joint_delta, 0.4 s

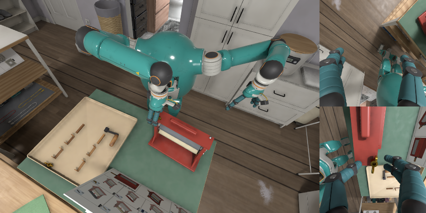R joints 144 40 -92 88 126 -87 87, 437 25 238, 0 0 -100, 98 -22 0, 51, tips 0 -35 145, 12 34 147, -12 33 147. L joints 114 137 -73 136 -62 98 -38, 240 420 182, 0 0 -100, 42 -91 0, 126, tips 0 75 145, 12 -74 147, -12 -74 147. Torso joints 425. Base. Camera 777 82 782, -58 -9 -81, -21 98 5

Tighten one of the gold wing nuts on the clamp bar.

R444504580505447453087501t500500500i500500500m500500500
